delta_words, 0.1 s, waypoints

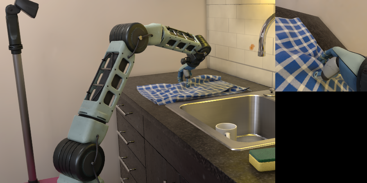R 202 402 1778, 0 100 1, -45 -1 89, 33, tips 13 16 104, 20 61 105, 5 62 105, -8 34 56, -18 33 50. Camera 1328, -1 23 97, 100 6 0

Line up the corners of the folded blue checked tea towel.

R right 0 tipaway 0 close 13t500506500i500491500m500492500r500500500l500500501
